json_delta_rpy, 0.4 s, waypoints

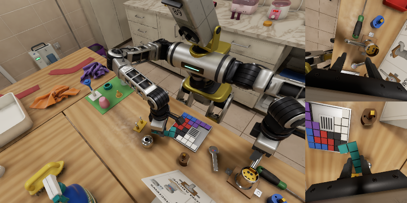R 400 36 102, 1 0 -100, 93 36 1, 24. L 296 366 157, 0 0 -100, 100 -1 0, 57. Base. Camera 665 299 714, -45 -50 -74, -63 76 -13

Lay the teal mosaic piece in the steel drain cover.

{"right": {"position": {"x": -68.1, "y": 71.5, "z": -9.7}, "rotation": {"roll": 0.2, "pitch": 0.3, "yaw": 38.6}, "grip": 0.13}, "left": {"position": {"x": -0.2, "y": 0.0, "z": 0.1}}, "base": {"forward": -0.1, "left": 0.0, "turn_left": 0.0}}
